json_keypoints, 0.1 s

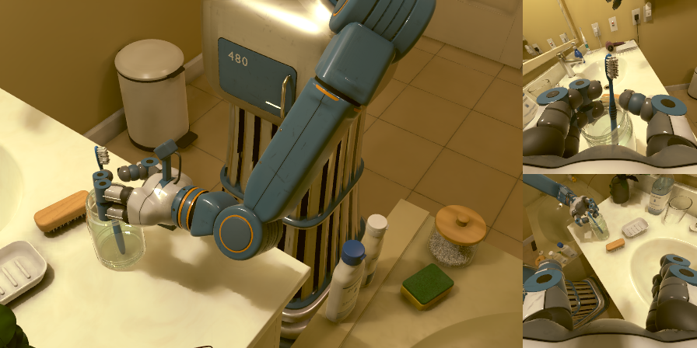R 506 -274 289, 35 74 -57, 77 -57 -27, 115, tips 0 -72 116, 15 70 117, -15 70 117. L 574 42 144, 12 -99 -10, -97 -10 -21, 17, tips 0 22 107, 15 -18 110, -15 -18 111. Camera 923 528 733, -58 -40 -71, -58 81 2
{"right": {"points": [464.0, -363.0, 358.1, 453.4, -235.4, 307.6, 557.7, -312.3, 271.1], "thumb": [0.0, -71.6, 115.8], "index": [15.3, 70.4, 117.4], "middle": [-15.3, 70.4, 117.4]}, "left": {"points": [559.5, 160.7, 156.9, 555.6, 40.5, 140.5, 591.9, 44.0, 148.2], "thumb": [0.0, 21.9, 107.5], "index": [15.3, -17.6, 109.8], "middle": [-15.2, -18.3, 110.7]}}

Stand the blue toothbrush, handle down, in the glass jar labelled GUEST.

{"left": {"points": [559.5, 160.7, 156.9, 540.1, 38.9, 137.3, 607.3, 45.5, 151.4], "thumb": [0.0, 40.9, 111.5], "index": [15.3, -34.1, 111.1], "middle": [-15.2, -35.3, 111.7]}}
